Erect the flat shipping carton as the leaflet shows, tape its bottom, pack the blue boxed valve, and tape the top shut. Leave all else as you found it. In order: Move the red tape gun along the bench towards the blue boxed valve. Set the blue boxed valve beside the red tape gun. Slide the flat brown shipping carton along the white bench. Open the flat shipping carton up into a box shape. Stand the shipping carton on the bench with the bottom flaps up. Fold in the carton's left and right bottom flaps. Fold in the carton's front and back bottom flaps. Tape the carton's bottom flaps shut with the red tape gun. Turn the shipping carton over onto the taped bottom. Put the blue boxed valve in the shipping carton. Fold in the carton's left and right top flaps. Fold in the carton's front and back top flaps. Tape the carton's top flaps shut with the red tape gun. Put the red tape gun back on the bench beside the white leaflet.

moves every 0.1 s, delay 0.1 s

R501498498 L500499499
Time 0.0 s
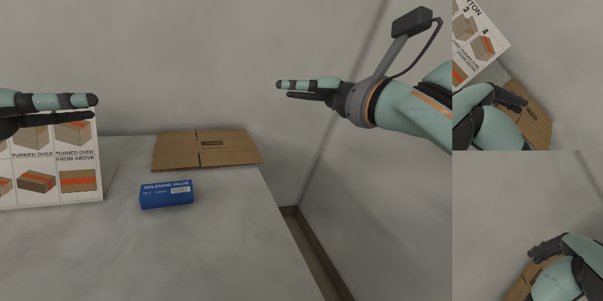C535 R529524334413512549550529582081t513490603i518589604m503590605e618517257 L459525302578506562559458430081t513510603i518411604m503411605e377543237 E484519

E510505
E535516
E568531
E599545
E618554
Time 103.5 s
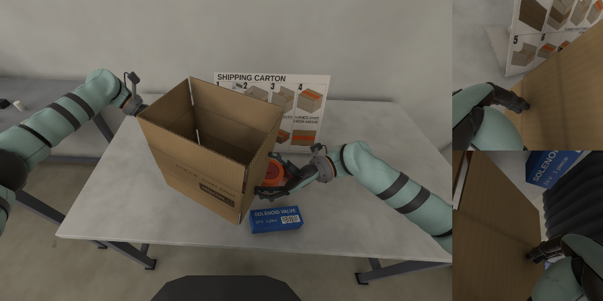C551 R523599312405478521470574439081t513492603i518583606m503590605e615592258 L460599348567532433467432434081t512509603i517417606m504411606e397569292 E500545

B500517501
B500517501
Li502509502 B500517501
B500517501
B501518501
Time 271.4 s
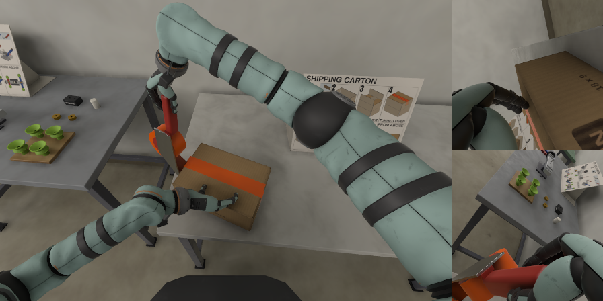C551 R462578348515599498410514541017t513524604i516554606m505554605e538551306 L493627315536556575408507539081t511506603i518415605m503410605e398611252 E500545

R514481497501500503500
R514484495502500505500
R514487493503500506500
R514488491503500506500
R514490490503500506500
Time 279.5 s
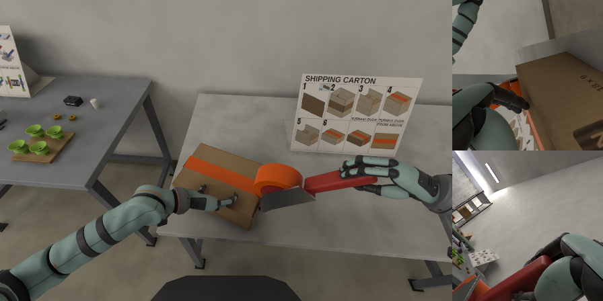C551 R554576294429560537445420525017t508523604i515551605m503553606e601614220 L493627315536556574408507539081t511508603i518417606m503410605e397611253 E500545

Rt509532487 Lt504499500
R499498500501500502500
Lt506499500
hold
Lt505499500
Lt503498501
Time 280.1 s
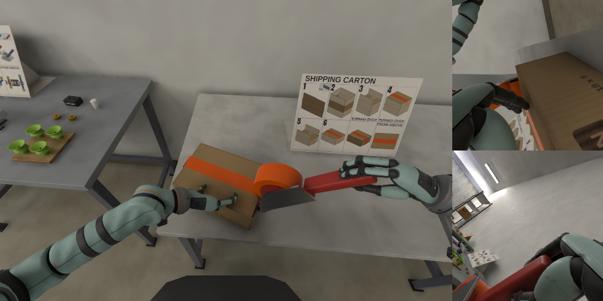C551 R554576294429560537445420525017t509523604i515551605m503553606e601614220 L493627315536556574408507539081t511508602i518417606m503410605e397611253 E500545

R500498500t509532487 Lt506499501
R508499496502500504500
R518501491504500508500e487505486 Lt506499500
R522502490504499510500e486507484
R521503490504499509500e488505486
R515509493504500507500e486505488
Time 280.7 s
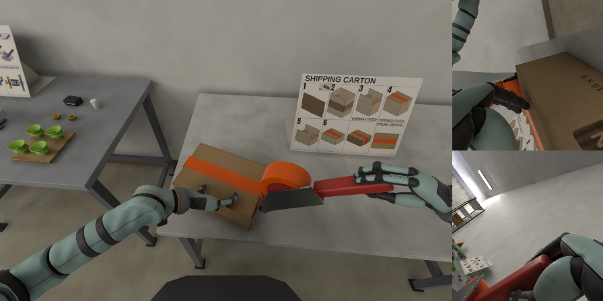C551 R560576292425554539451416522017t511522604i515551605m503552605e597616214 L493627315536556574408507539081t511508603i518417606m503410605e397611253 E500545

R508515497503500506500e484506490
R504518498502500505500e484506492
R504518498502500505500e485505493
R500511501503500507500e485506499
R495504505504500508500e484508505
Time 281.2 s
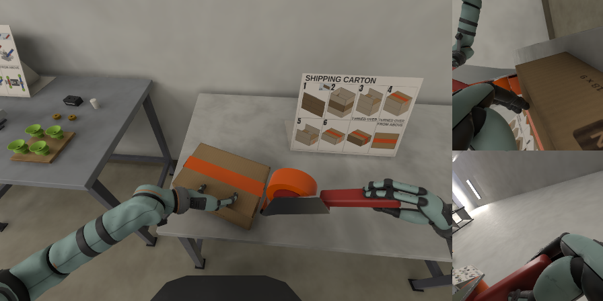C551 R566585289420543542461410517017t512522604i514551605m502551605e590618208 L493627315536556574408507539081t511508602i518417606m503410605e397610254 E500545

R493501506504500509500e483509507
R493500506504500510500e482508507
R494499504e487505506
R496498502502500504500t510536486i502483493m501492496e492503504
Re494502502
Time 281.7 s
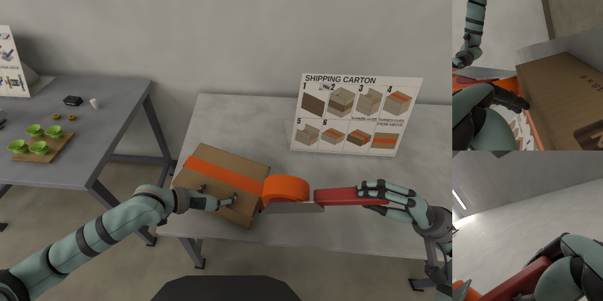C551 R564587291416531544471405513018t507519604i515549604m503551605e583622211 L493627315536556574408507539081t511508602i518417606m503410605e396610254 E500545

Rt513536486i501486494m500490495
Ri497491497m500488494
R498498501
Rt515536485i497491496
Ri498488495
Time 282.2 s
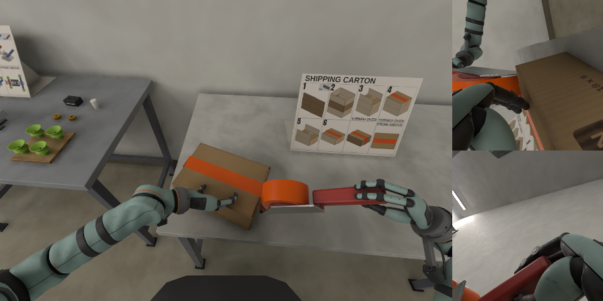C551 R564587291415531544472405512019t506520604i519548604m503553606e582622211 L493627315536556574408507539081t511508602i518417606m503410605e396610254 E500545

hold
hold
Rt516536485i499487495
hold
hold
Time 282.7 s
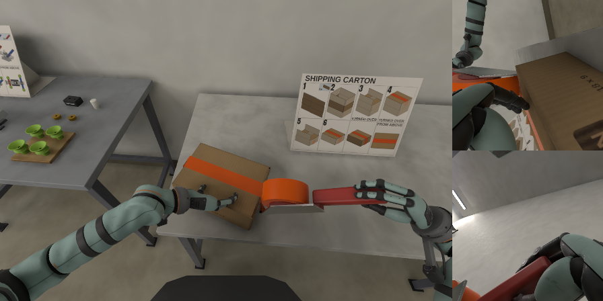C551 R564587291416531544472405512019t507520604i518548604m503553606e582622211 L493627315536556574408507539081t511508602i518417606m503410605e396610254 E500545

Rt516537485
hold
hold
R497498501501499504500
Rt515537484
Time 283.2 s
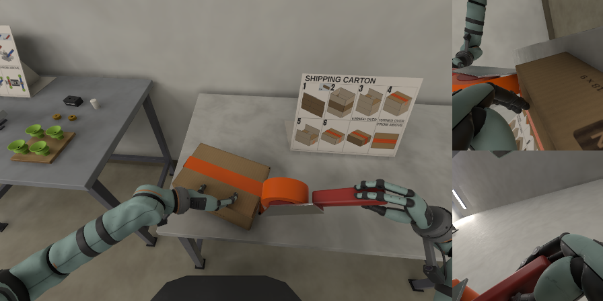C551 R564587291416531544471405512019t509519605i519548604m503552606e582622211 L493627315536556574408507539081t511508602i518417606m503410605e396610254 E500545

hold
hold
hold
hold
hold
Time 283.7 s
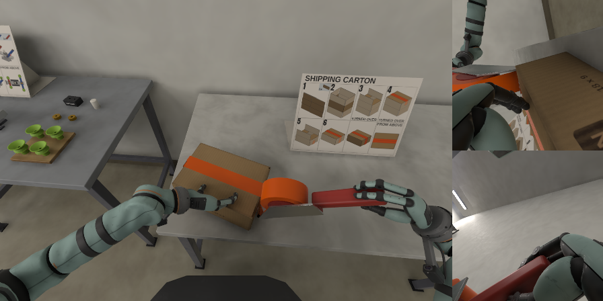C551 R564587291416531544471405512019t512518605i519549604m503552605e583622211 L493627315536556574408507539081t511508602i518417606m503410605e396610254 E500545

hold
hold
hold
R500497505502500505500
R502497510502500506500
R502497512502499506500
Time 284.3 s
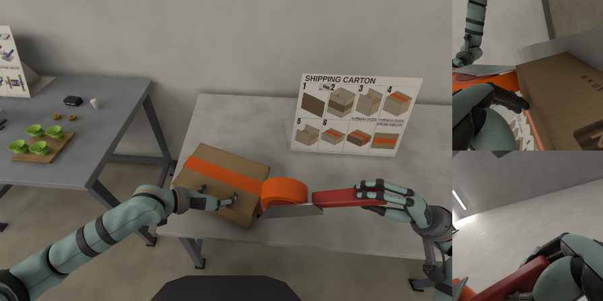C551 R564587292415531544472405512020t512518605i519549604m503551605e583622212 L493627315536556574408507539081t511508602i518417606m503410605e396610254 E500545

R502497512502499507500
R502496512503500507500
R502496511t511539484i498488495m501490494
R500497508502500506500 Li506509502
hold
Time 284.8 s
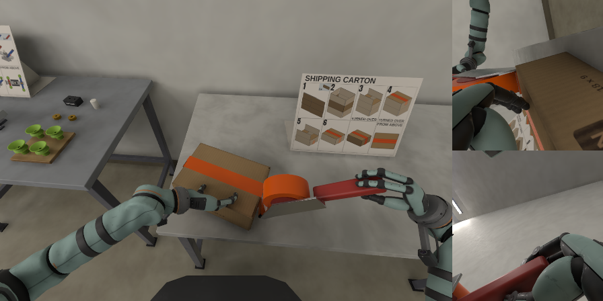C551 R567586298414527543475404510021t515517605i519548604m503551605e585622218 L493627315536556574408507539081t511508602i518417606m503410605e396610254 E500545

hold
Li506509501
Li507508501
hold
Rt508539484i499488496
hold
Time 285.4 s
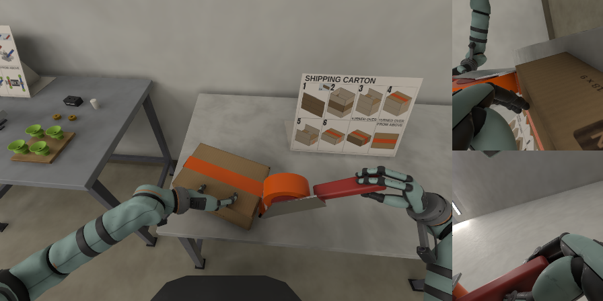C551 R567586299414526543476403510021t515517605i518549604m503551605e585623219 L493627315536556574408507539081t511508602i518417606m503410605e396610254 E500545

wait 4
Li506509502
Rt507539484
hold
hold
hold
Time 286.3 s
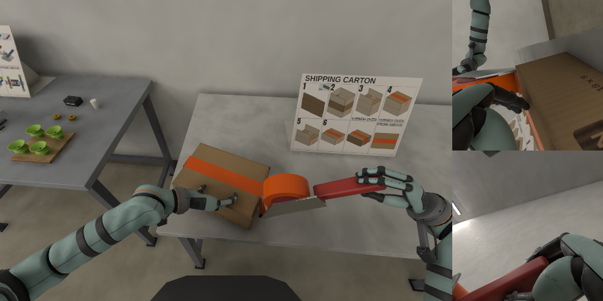C551 R567586299414526543476403510021t514517605i518549604m503552605e585623219 L493627315536556574408507539081t511508602i517417606m503410605e396610254 E500545

hold
Rt507539484m500488493
Li507508501
hold
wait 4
R501497508 Li506509502
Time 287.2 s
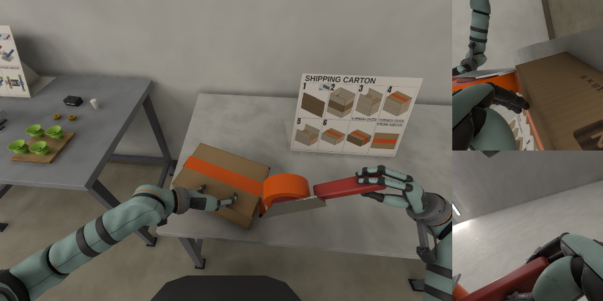C551 R567586299413526543476403510021t513517605i517549604m502552605e585623219 L493627315536556574408507539081t511508602i518417606m503410605e396610254 E500545

R504497515
R504498517
R504498516t507539484i500489496m502489493 Li506510502
R502497511
hold
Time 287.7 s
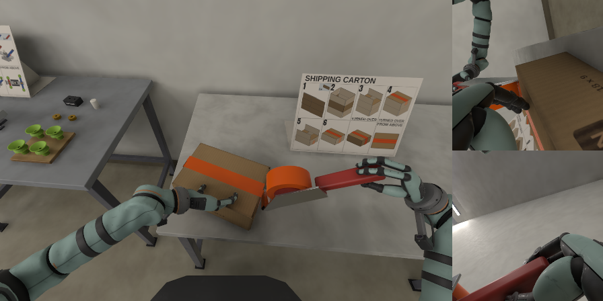C551 R570586305413525543477403510021t513517605i518549604m502552605e588622225 L493627315536556574408507539081t511508602i517417606m503410605e396610253 E500545

Ri499490497m501487493 Li506509501
hold
Li507508501
Rm499485492
R497498501501501503500 Li506509502
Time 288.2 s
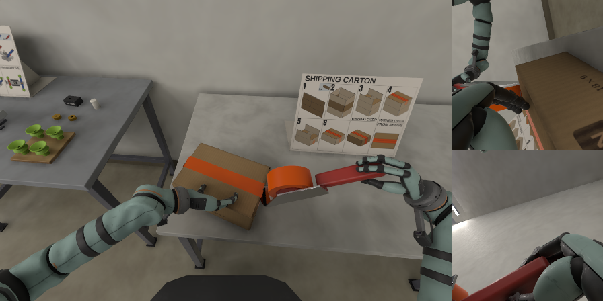C551 R571586306413525543477403510021t511518605i519549604m505553606e588622226 L493627315536556574408507539081t511508602i517417606m503410605e396610254 E500545

Li506510502
Rt510538484m501486492
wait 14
Rt511539484
hold
hold
R498498500503500507500
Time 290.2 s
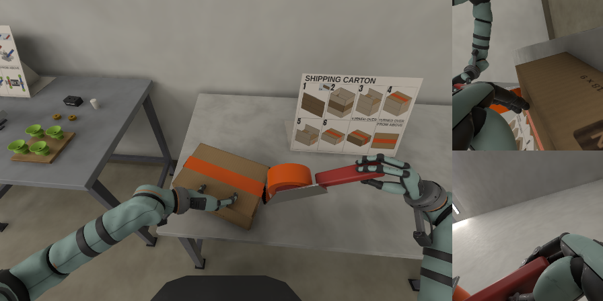C551 R570586306414526544476403510021t511517605i519549604m503553605e587622225 L493627315536556574408507539081t511508602i517417606m503410605e396610254 E500545

R498498500504500509500
hold
R497497501502500506500
hold
hold
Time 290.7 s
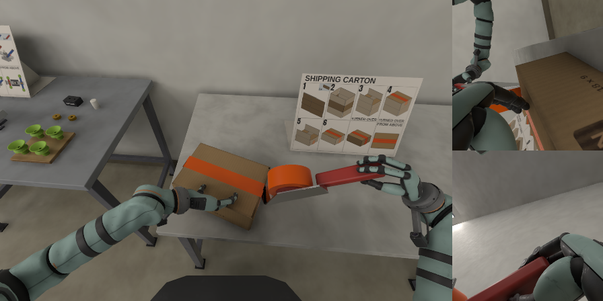C551 R571586306413521544481402508022t510517605i519549604m503553605e586623225 L493627315536556574408507539081t511508602i517417606m503410605e396610254 E500545

Rt513540484i498491497
hold
hold
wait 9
Rt514540483m501486491
hold
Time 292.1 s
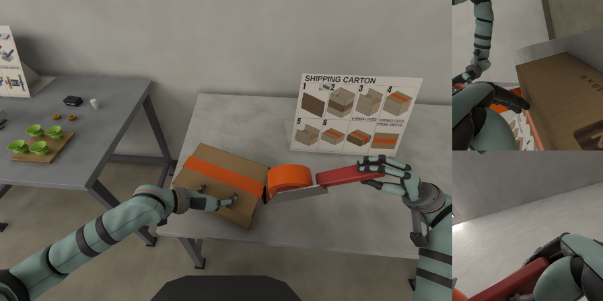C551 R571586306413521545480402508022t511517605i517550604m503553605e586623225 L493627315536556574408507539081t511508602i517417606m503410605e396610254 E500545

hold
hold
hold
hold
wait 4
R496504501
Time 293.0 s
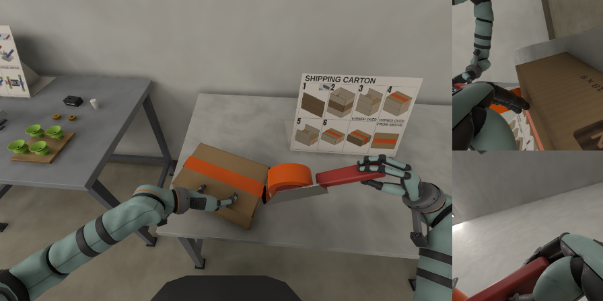C551 R571586306413521545480402508022t511516605i517550604m502553605e586623225 L493627315536556574408507539081t511508602i517417606m503410605e396610254 E500545

R496511501502500507500
R496513501
R496512502502500507500
R496506502
R496500501502500505500
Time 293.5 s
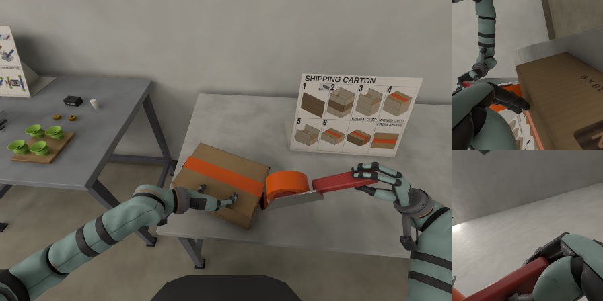C551 R571593306413519545483402507023t512516605i517550604m502553605e583623225 L493627315536556574408507539081t511508602i517418606m503410605e396610254 E500545

R495496496501503499500
R494493491499507493500
R494491488498508490500
R495491487498508490500t506539484m502488493e497499483
R497489489498508490500e501497486 Li507509502
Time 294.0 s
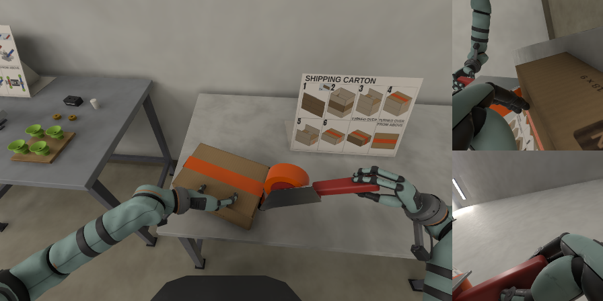C551 R570591302422535552467407513018t522519605i517550604m502549603e584623219 L493627315536556574408507539081t511508602i517417606m503410605e397611254 E500545

R497485491497506489500t499538483i500488496e510494489
R499480493496504488500t497537483e521490494
R500476495495503487500t496536484e529485500 Li507509501
R500472498494502486500e538480507
R500470501494501486500t495536484e544472515 Li507508501
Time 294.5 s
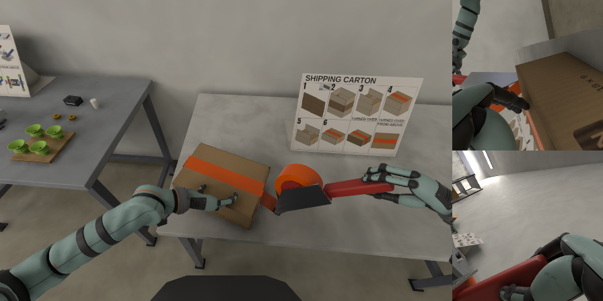C551 R570582298440559554445421525017t522520605i516550605m503548602e594618213 L493627315536556574408507539081t511508602i518417606m503410605e397611253 E500545

R500471507494500486500e546466522
R500473513494500486500t495536484e544461528
R501476519494500486500e539458532
R501479523495500486500t496536484e533454534 Li507509502
R500481526494500486500e527451536
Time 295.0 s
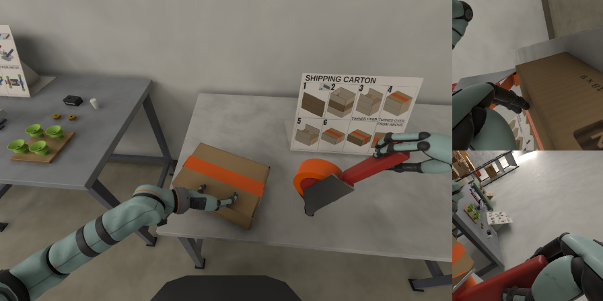C551 R571569304461581544424445534018t519520605i516551605m503550603e619597226 L493627315536556574408507539081t511508602i518417606m503410605e396611253 E500545

R500484526494500487500t496537483e521452533
R500489517497501492500e510469521
Re502491508
hold
Rt500535484i501486495
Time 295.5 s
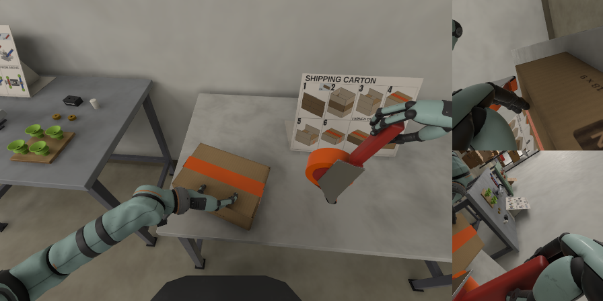C551 R572565312475589538416461538018t514521605i516551605m503553604e629578238 L493627315536556574408507539081t511508602i517417606m503410605e397611253 E500545

R499498500501500500500 Li507508501
R499498500501500499500
R499498500500500499500t501535484i499488496
hold
hold
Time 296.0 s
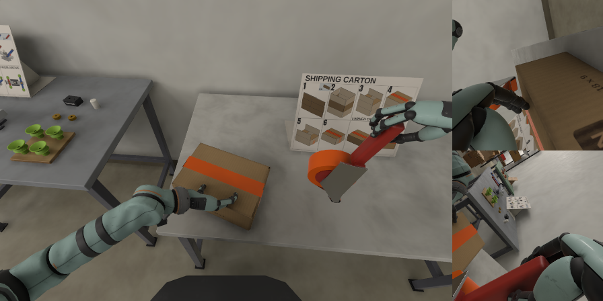C551 R572565312476589538416462538018t512521604i519550605m504554604e629578238 L493627315536556574408507539081t511508602i517417606m503410605e396611253 E500545

R498497500500500500500
Li507509502
hold
Li507510502
hold
hold
Li507509501
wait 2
Rt504535484
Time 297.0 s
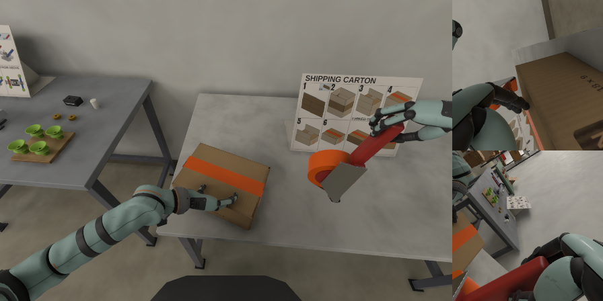C551 R572565312477590538416462538018t511521604i519550605m504554604e629578238 L493627315536556574408507539081t511508602i518417606m503410605e396611253 E500545

Li507510502
hold
hold
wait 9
Rt505535484i498487495m500485494
hold
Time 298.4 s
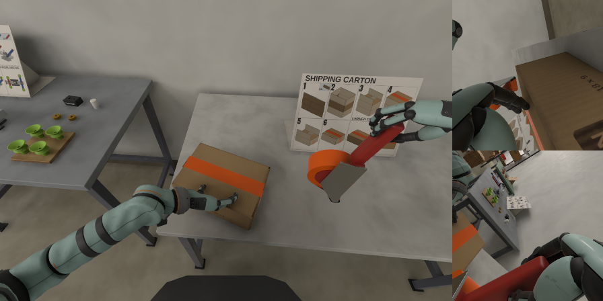C551 R572565312477590538416462538018t512521604i519550605m503554604e629578238 L493627315536556574408507539081t511508602i518417606m503410605e396611253 E500545

hold
hold
hold
hold
hold
hold
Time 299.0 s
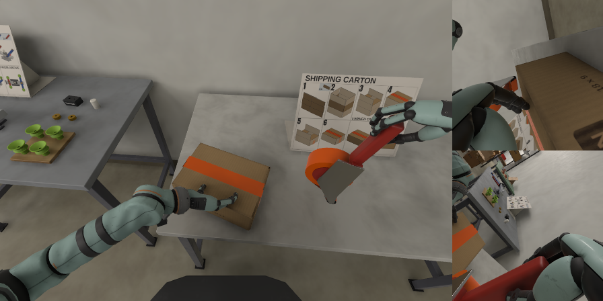C551 R572565312477590538416462538018t514521605i517551605m501552604e629578238 L493627315536556574408507539081t511508602i518417606m503410605e396611253 E500545

hold
hold
Rt502536484m503487494
hold
hold
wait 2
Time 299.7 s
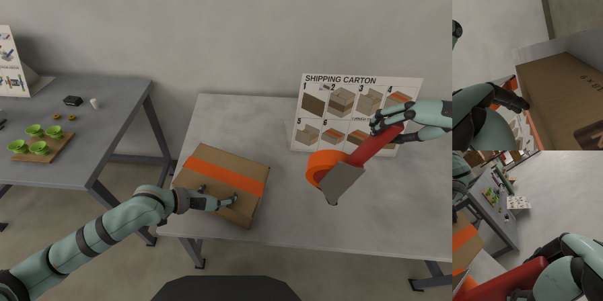C551 R572565312477590538416462538018t514521605i517551605m505553605e629578238 L493627315536556574408507539081t511508602i518417606m503410605e396611253 E500545

hold
hold
hold
hold
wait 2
Rt501535484m499487494
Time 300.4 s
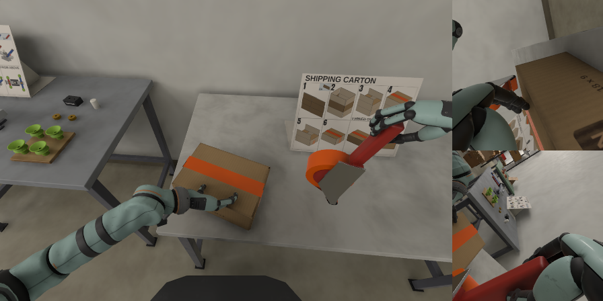C551 R572565312477590538416462538018t513521605i517551605m505553605e629578238 L493627315536556574408507539081t511508602i518417606m503410605e396611253 E500545

hold
hold
hold
hold
hold
hold
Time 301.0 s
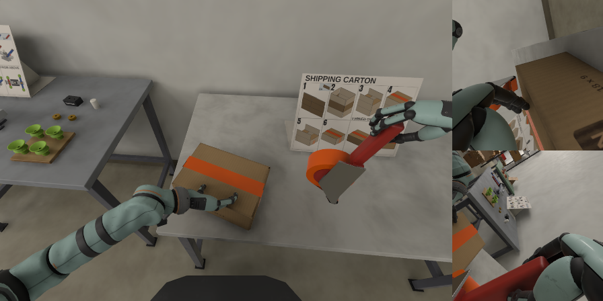C551 R572565312477590538416462538018t512521605i517551605m503553605e629578238 L493627315536556574408507539081t511508602i518417606m503410605e396611253 E500545

hold
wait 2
R502498502500501499500
R517500512498504498500
R532502522496508497500e502492504
R538503527496510496500e502491506
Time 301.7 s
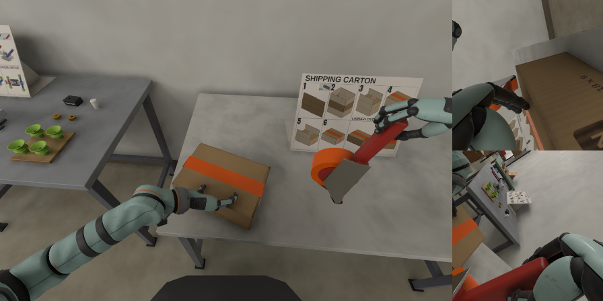C551 R578566316480591536417465543018t512521605i517551605m503553605e629577239 L493627315536556574408507539081t511508602i518417606m503410605e397611253 E500545

R539503528496511495500e503488507
R539502527496511495500e503486509
R540502527496511495500e502486511
R540503528496511495500e501485513
R539502528496511495500e500485515
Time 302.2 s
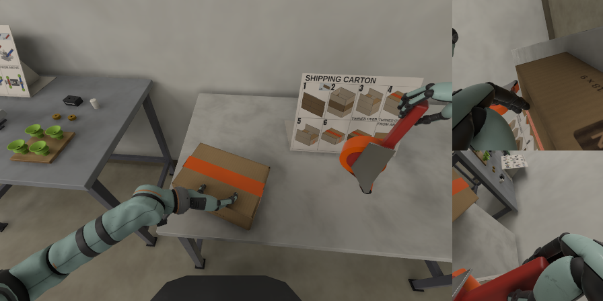C551 R601569331494595530425476561018t512522605i517551605m503553605e630570243 L493627315536556574408507539081t511508602i518417606m503410605e396611253 E500545

R539502527496511495500e498488519
R539502527496511494500
R539502528496511495500
R539502528496511495500
R539502528497511494500
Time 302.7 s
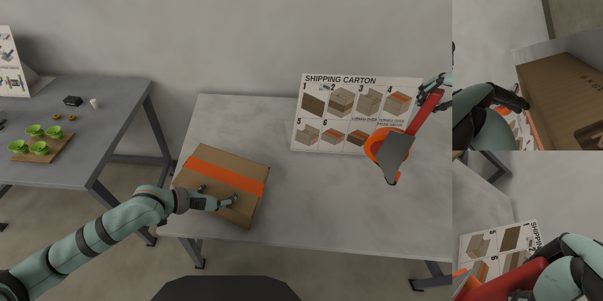C551 R622572345506597522436487575018t512522604i517551605m503553605e629563255 L493627315536556574408507539081t511508602i518417606m503410605e396610253 E500545

R537503526497511494500
R530505522497509494500
R522508517498508494500
R512511511500506493500
R503515505501504493500
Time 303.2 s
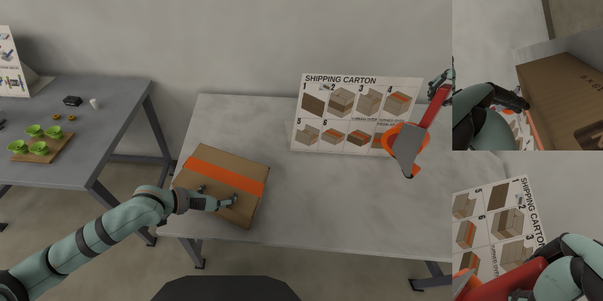C551 R642578358518597513450498587018t512522604i517551605m503553605e622559270 L493627315536557574408507539081t511508602i518417606m503410605e396610253 E500545

R494518498503502493500
R485520493504501493500
R475515487505501490500i500485494
R465509481507500486500e512514464
R460508479507499485500
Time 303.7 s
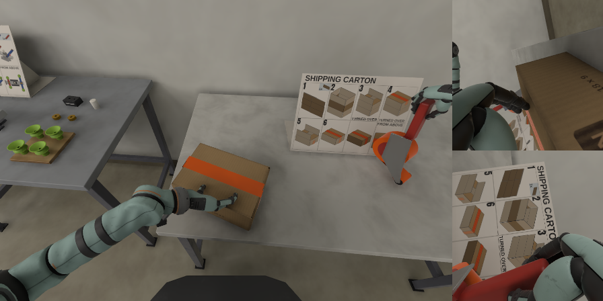C551 R635588355535592519453499588017t512522604i518551605m503553605e626567260 L493627315536557574408507539081t511508602i518417606m503410605e396610253 E500545

R461509480507500486500
R462512480508500486500 Li506509502
R462514481508500485500
R464516481507500485500
R465518482507500486500 Li506509501
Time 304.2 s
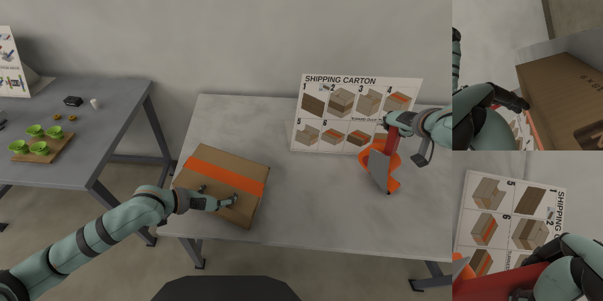C551 R615595345559574532453499588017t512523604i519551605m503554605e629574246 L493627315536556574408507539081t511508602i517417606m503410605e396610253 E500545

R466521483506500488500e488533493 Li507508501
R468523484505500491500e486534494
R470525484503500495500e485530494 Li507508501
R471527485t507533485i498486495m500483492
R473530486499500501500
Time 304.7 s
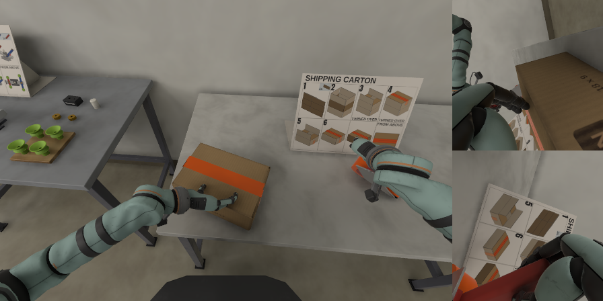C551 R598608335570560538453499588017t507524604i519550605m504556606e623590241 L493627315536556574408507539081t511508602i518417606m503410605e397611253 E500545

R474531487498500503500 Li506509502
R477532489498500504500t512532486 Li506510502
R481532490498500504500
R484532492498499505500t516533485
R487530494498499505500
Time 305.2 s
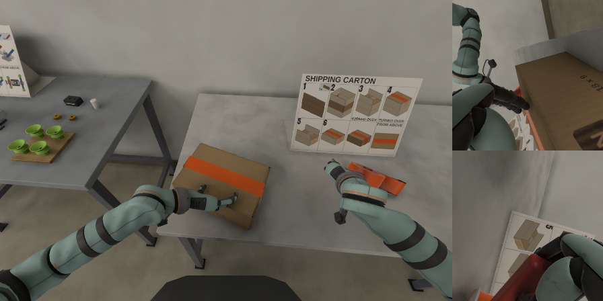C551 R586626329568564536453500588017t504523603i517551606m501554605e614603237 L493627315536556574408507539081t511508602i517417606m503410605e397611254 E500545

R489528496499499505500t515534485i500485494m503486494
R491526496499499505500
R493524497499499505500e498503496
R494521498499498505500e499501498
R495518499499499503500t510534484i497483493e498501498
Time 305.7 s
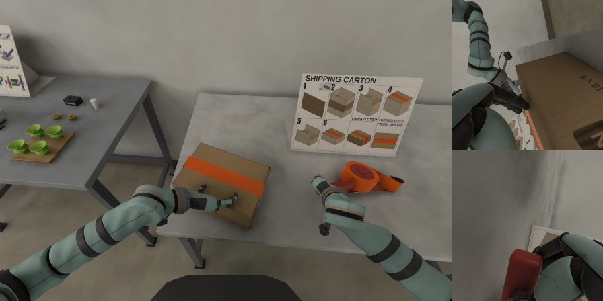C551 R581641326564569534453500588017t511522604i520552606m504552604e609608234 L493627315536556574408507539081t511508602i517417606m503410605e397611253 E500545

R497514499t506526491i498486495m500491497
R498507499t501509498i499495498m500497499
Rt498499500i501500500m500501500 Li507510502
Rt498498500i501500500
Rt498498500i501501500m500502500
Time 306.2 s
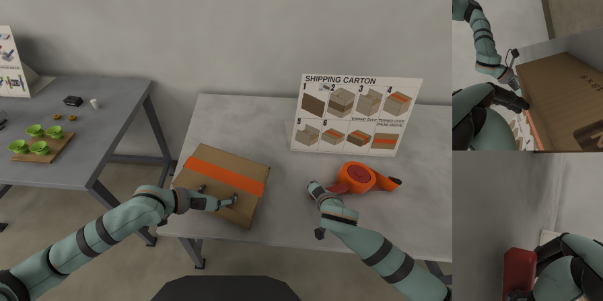C551 R580647326563570534453500588020t513521605i519554606m505553604e608609233 L493627315536556574408507539081t511508602i517417606m503410605e397611253 E500545

Rt498498499i501502499m500502500
R500499500t499496499i500506499m500506500
Rt500491500i499512499m500512501
Rt501489500i498514500m499516501 Li507509501
Rm499511501
Rt501496500
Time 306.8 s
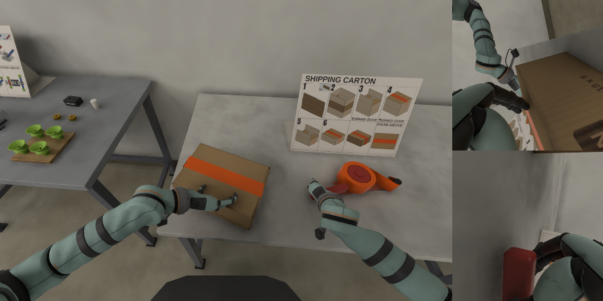C551 R580647326563570534453499588040t512513604i519565606m505564605e608609233 L493627315536556574408507539081t511508602i517417606m503410605e397611253 E500545

hold
Li507510502
Li507511502
hold
Li507510502
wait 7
Li507509502
Li507509501
R498492500t500496500i500504500m500505500
R493476497500502501500t500495500i500505500m500506500 Li507508501
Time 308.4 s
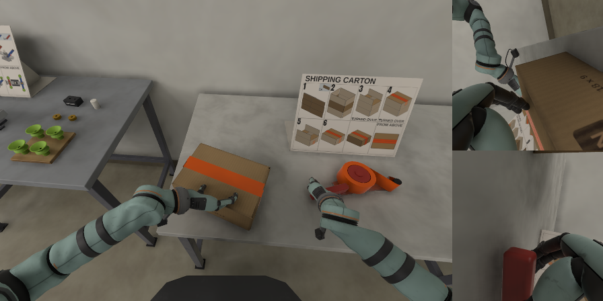C551 R580647326563570534453499588049t513508604i518570606m504569605e608609233 L493627315536556574408507539081t511508602i517417606m503410605e397611253 E500545

R489467496500505501500t500497500i500503500m500503500
R489470497499508500500 Li507509502
R490476499499511499500t500504500i500497500m500496500 Li507510502
R491483500500515499500
R493489500500514500500i500496500
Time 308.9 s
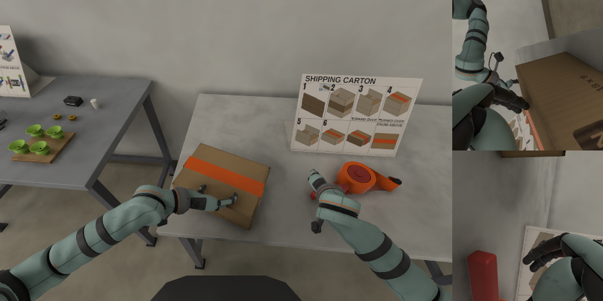C551 R576634324565571526463500593056t513505604i518573606m504573605e601615235 L493627315536556574408507539081t511508602i517417606m503410605e397611253 E500545

R496494500500508500500t500506500i500498500
Rt500501500i499500500
R499500500500500499500i500499500
hold
hold
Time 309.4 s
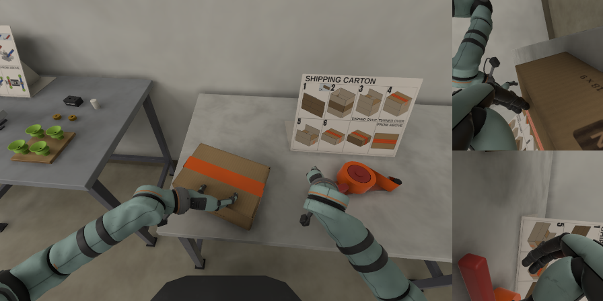C551 R574631323568571517476500597048t513510604i518570606m504570605e592620237 L493627315536556574408507539081t511508602i517417606m503410605e397611253 E500545

hold
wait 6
R509511504e512494499
R518524508e520490498
R518527507e516492497
R514524505e511494497
